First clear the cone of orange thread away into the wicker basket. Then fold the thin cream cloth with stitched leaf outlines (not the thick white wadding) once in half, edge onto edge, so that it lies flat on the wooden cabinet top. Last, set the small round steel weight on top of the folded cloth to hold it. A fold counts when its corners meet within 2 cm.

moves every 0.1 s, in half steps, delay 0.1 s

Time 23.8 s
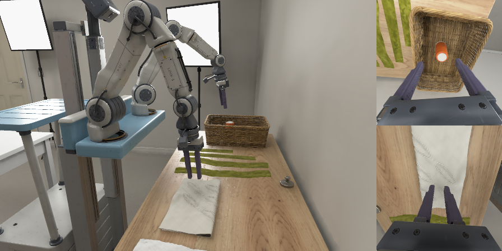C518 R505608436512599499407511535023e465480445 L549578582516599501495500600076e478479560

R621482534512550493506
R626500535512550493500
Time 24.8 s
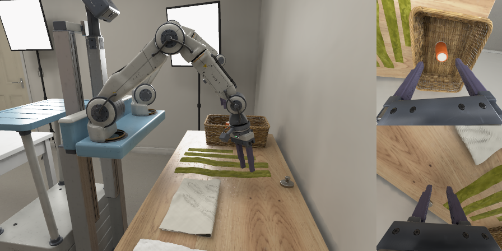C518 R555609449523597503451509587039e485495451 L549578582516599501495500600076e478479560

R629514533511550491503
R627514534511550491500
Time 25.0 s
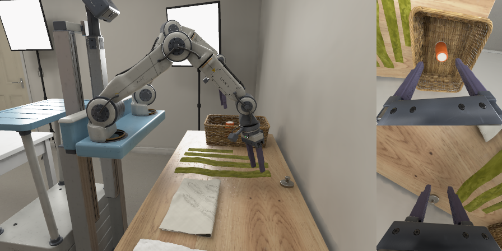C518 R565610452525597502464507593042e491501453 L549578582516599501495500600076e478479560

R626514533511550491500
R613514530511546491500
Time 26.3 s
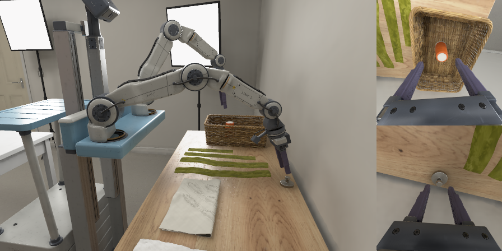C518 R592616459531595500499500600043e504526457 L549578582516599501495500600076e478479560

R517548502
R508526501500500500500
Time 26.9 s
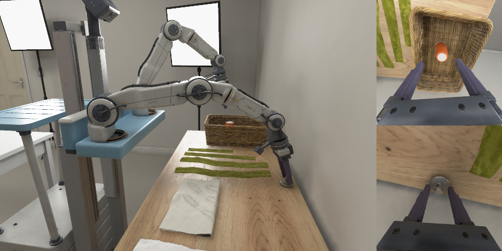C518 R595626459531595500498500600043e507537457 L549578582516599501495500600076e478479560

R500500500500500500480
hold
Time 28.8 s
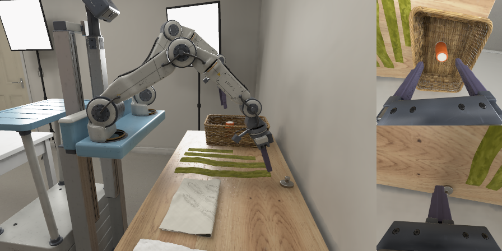C518 R573611451533594498504500600000e494505454 L549578582516599501495500600076e478479560

hold
R504500502500500500540
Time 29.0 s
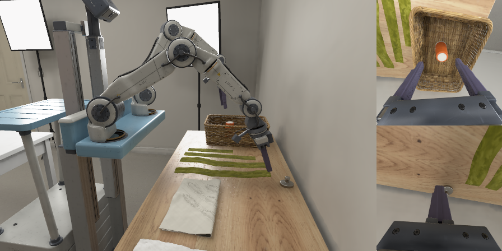C518 R573611451533594499504500600000e494505454 L549578582516599501495500600076e478479560

R524506511500498500540
R552512523500494503532
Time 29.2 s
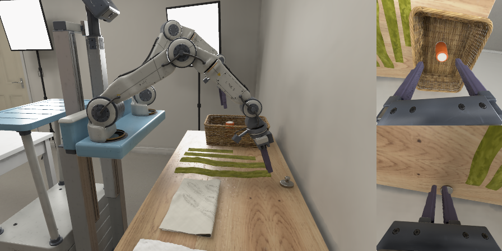C518 R573611451533594499504500600028e494505454 L549578582516599501495500600076e478479560

R580520536500492503500
R596530541501490504500
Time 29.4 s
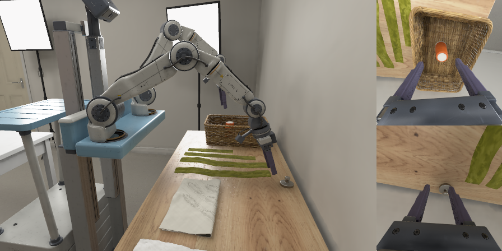C518 R576611452533594499503500600044e496508454 L549578582516599501495500600076e478479560

R590550536500492503500
R572568527
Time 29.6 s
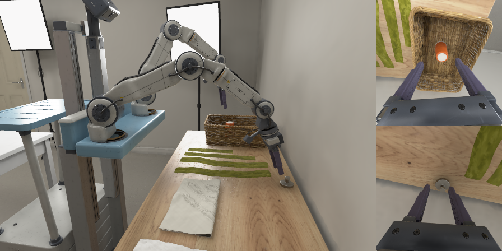C518 R586614456531595500500500600044e500516456 L549578582516599501495500600076e478479560

R550570514
R533560507
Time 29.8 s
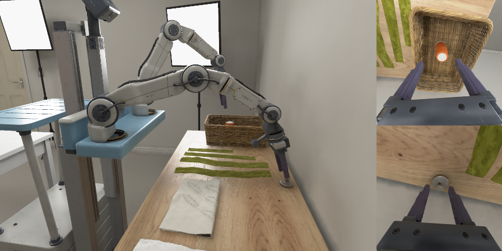C518 R591620458530595500499500600044e504526457 L549578582516599501495500600076e478479560

R518540501
R508522501
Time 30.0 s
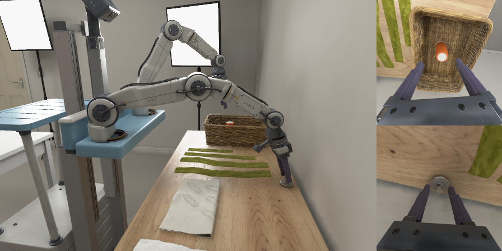C518 R594625458531595500499500600044e506533457 L549578582516599501495500600076e478479560

hold
R502502499500500500460
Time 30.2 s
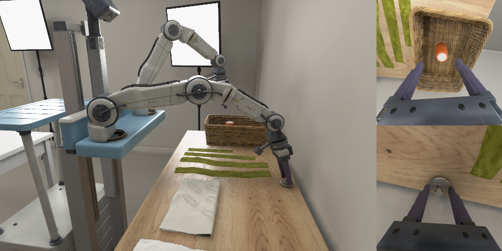C518 R594626458531595500499500600044e507536457 L549578582516599501495500600076e478479560

R500500500500500500460
R500500500500500500464
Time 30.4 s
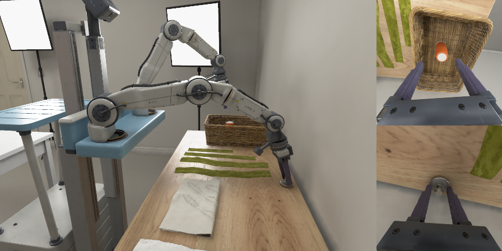C518 R594626458531595500499500600022e507536457 L549578582516599501495500600076e478479560

hold
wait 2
R500478500500500497500
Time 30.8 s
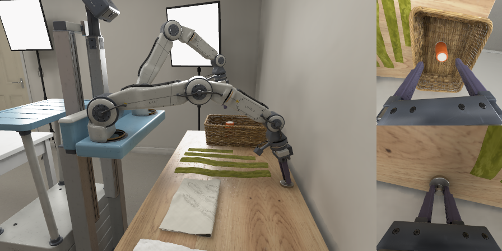C518 R594626458531595500499500600020e507536457 L549578582516599501495500600076e478479560

R497454500499500493500
R474434490501502492500
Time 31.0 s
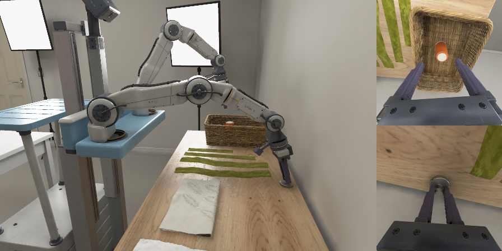C518 R594625458531595500499500600020e507536457 L549578582516599501495500600076e478479560

R444430481501504494500
R409448470500506500500
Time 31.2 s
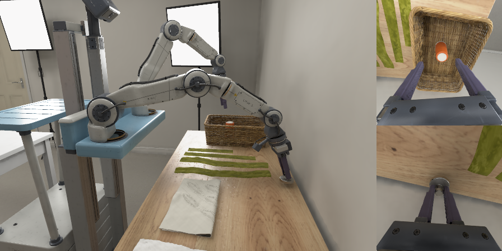C518 R593620458534594500499500600020e506530457 L549578582516599501495500600076e478479560

R386468463501506504500
R372486459501508507500
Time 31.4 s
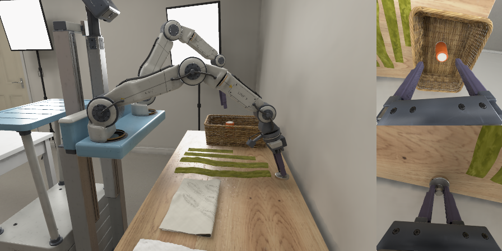C518 R585616455534594500501500600020e502520456 L549578582516599501495500600076e478479560

R367496458501510507500
R365498456501510507500
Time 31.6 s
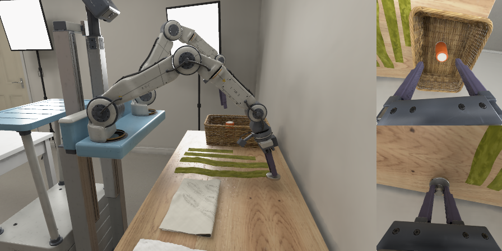C518 R575615452533594499503500600020e498511454 L549578582516599501495500600076e479479560

R367498458499510506500
R367498458500512503500
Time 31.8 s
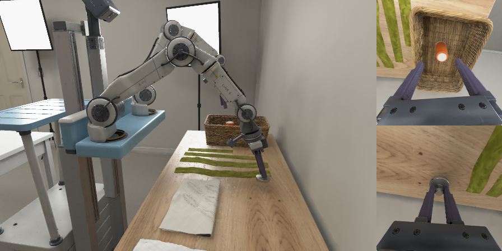C518 R565615449531595499506500600020e493505453 L549578582516599501495500600076e479479560

R367498458500514503500
R367498458501514502500
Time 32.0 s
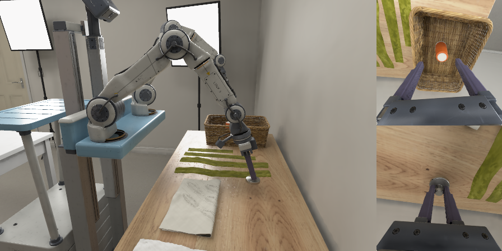C518 R555615445531595497509500600020e489499451 L549578582516599501495500600076e479479560

R368498457500514500500
R375498459500516500500
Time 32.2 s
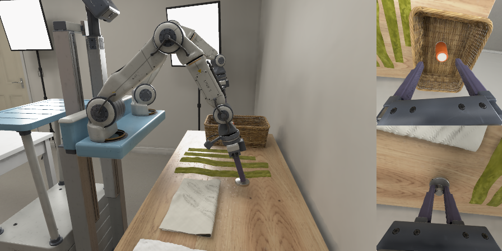C518 R544615442530595497513500599020e485494450 L549578582516599501495500600076e479479560

R382498461500516500500
R382500461500516500500
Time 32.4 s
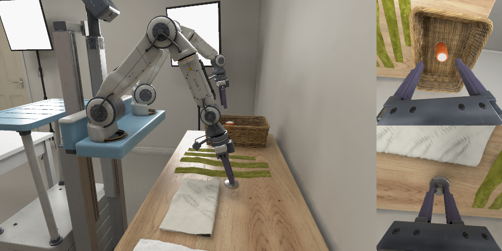C518 R534615439531595495517500599020e480491448 L549578582516599501495500600076e479479560

R378500459500518500500
R385514461498518501500
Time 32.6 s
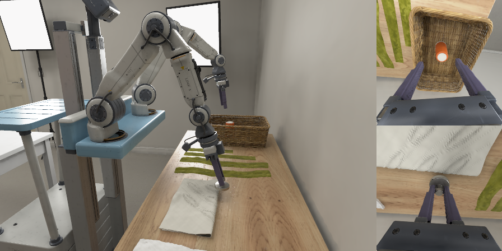C518 R525615436531595494521499598020e477488446 L549578582516599501495500600076e479479560

R399536466498516501500
R428554473
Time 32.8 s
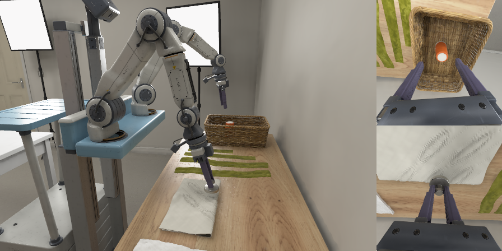C518 R516616433530595492526500596020e474486444 L549578582516599501495500600076e478479560

R458558485
R481546495
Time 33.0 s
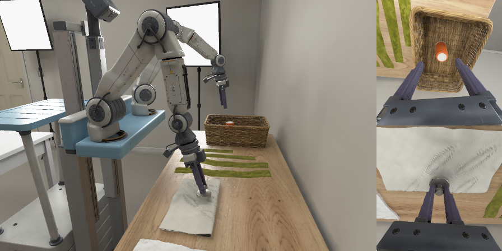C518 R510621431530595491529500596020e475487442 L549578582516599501495500600076e478479560

hold
hold
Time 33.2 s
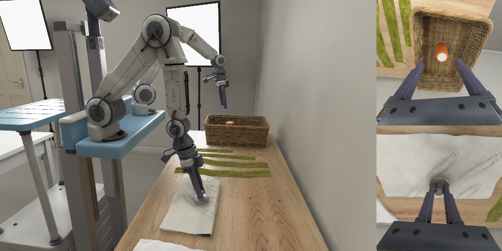C518 R509624430530595491529500596020e479491440 L549578582516599501495500600076e478479560

hold
hold
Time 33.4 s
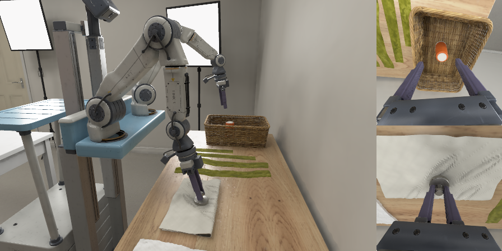C518 R509625430530595491529500596020e480492439 L549578582516599501495500600076e478479560

R499500498501500502524
R500502500
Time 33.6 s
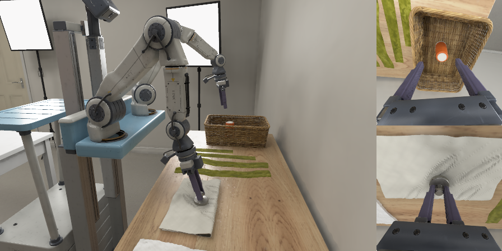C518 R509625430530595491529500596022e480492439 L549578582516599501495500600076e478479560

hold
hold
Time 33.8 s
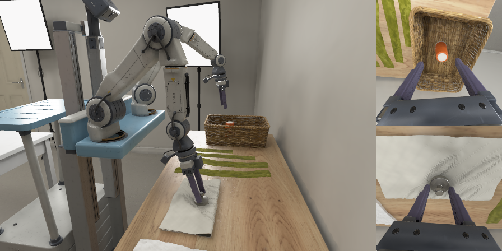C518 R509625430529595491529500596044e480492439 L549578582516599501495500600076e478479560

R500500500
R500480500
R500452500
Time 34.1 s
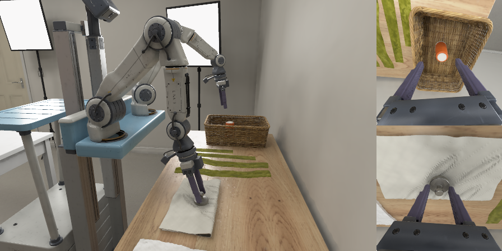C518 R509625430529595491529500596044e480492439 L549578582516599501495500600076e478479560

R500418500
R500392500
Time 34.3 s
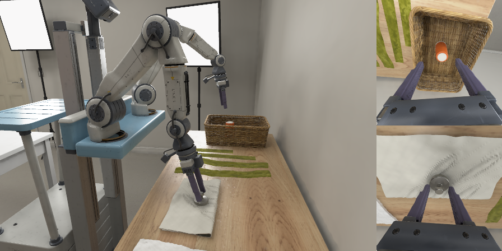C518 R509623430529595491529500596044e478490440 L549578582516599501495500600076e478479560

R499376498
R497370500
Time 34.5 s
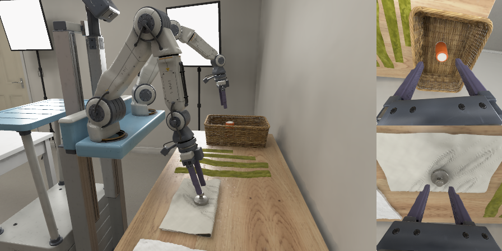C518 R509615430529595491529500596044e470484442 L549578582516599501495500600076e478479560

R497380500
R498396501
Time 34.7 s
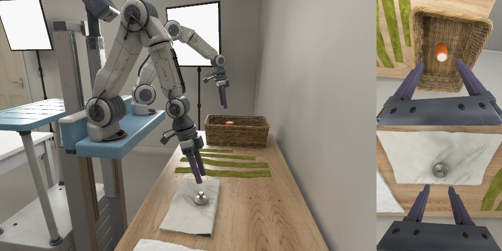C518 R509605430529595491529500596044e460478445 L549578582516599501495500600076e479479560

R500424500
R500456500500500500500
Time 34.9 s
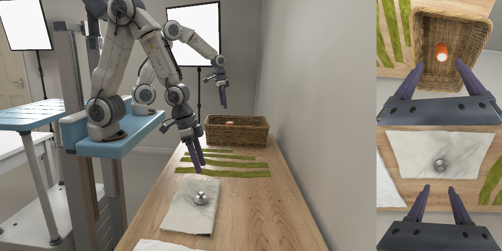C518 R509596430529595491529500596044e451474448 L549578582516599501495500600076e479479560

hold
hold
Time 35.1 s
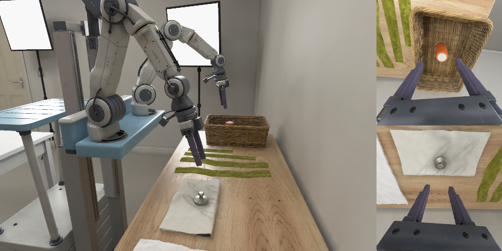C518 R509592430529595491529500596044e447473449 L549578582516599501495500600076e479479560

hold
hold
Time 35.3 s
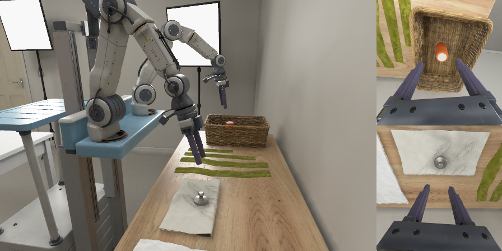C518 R509590430529595491529500596044e446472450 L549578582516599501495500600076e478479560

hold
hold
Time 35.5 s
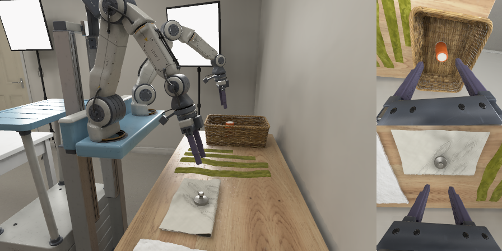C518 R509590430529595491529500596044e446472450 L549578582516599501495500600076e478479560

hold
hold
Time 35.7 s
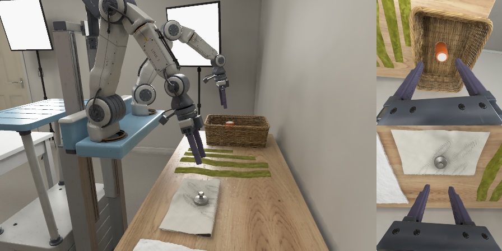C518 R509590430529595491529500596044e446472450 L549578582516599501495500600076e478479560

hold
hold
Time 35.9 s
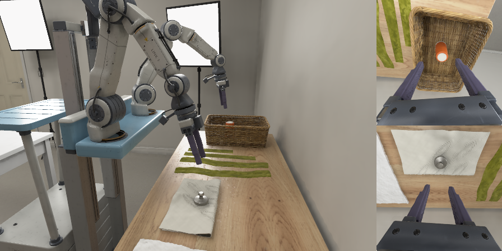C518 R509590430529595491529500596044e446472450 L549578582516599501495500600076e478479560

hold
hold
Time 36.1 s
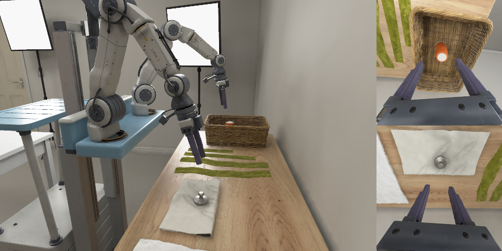C518 R509590430529595491529500596044e446472450 L549578582516599501495500600076e478479560

done
